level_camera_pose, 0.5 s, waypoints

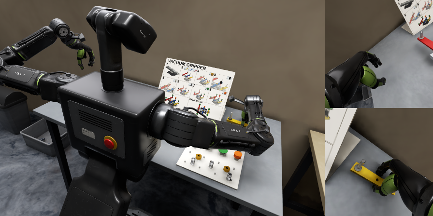R 501 653 924, 0 100 0, 53 0 85, 37, tips 15 22 124, 24 74 125, 6 74 125, -10 40 66, -22 39 59. L -371 395 1008, 0 100 0, -44 0 -90, 42, tips 15 -19 124, 23 -76 125, 6 -76 125, -10 -40 66, -21 -39 59. Base. Camera 660, 3 53 85, 100 -6 0
R625663481500600500553500585037t500500500i500500500m500500500r500500500l500500500 L407599502500600500456500410042t500500500i500500500m500500500r500500500l500500500 B500500500

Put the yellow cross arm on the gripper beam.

R625663481500600500553500585031i500495499m500494500l500500499 L407599502500600500456500410043
